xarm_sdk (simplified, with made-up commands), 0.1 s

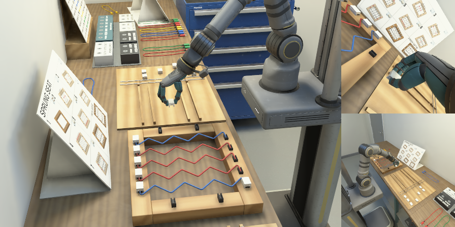R 490 147 102, 0 -1 -100, 100 1 0, 14, tips 13 25 104, 20 51 105, 5 52 105. Base. Camera 621 1302 743, -10 -86 -51, -99 12 -2
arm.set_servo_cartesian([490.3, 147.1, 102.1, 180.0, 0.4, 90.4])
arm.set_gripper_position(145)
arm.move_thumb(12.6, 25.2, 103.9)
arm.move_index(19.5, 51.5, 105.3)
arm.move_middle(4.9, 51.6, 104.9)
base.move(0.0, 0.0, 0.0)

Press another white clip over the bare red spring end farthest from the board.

arm.set_servo_cartesian([470.0, 212.3, 101.1, 180.0, 0.2, 90.3])
arm.set_gripper_position(0)
arm.move_thumb(14.4, 42.2, 97.9)
arm.move_index(18.7, 41.9, 102.2)
arm.move_middle(4.5, 43.6, 101.3)
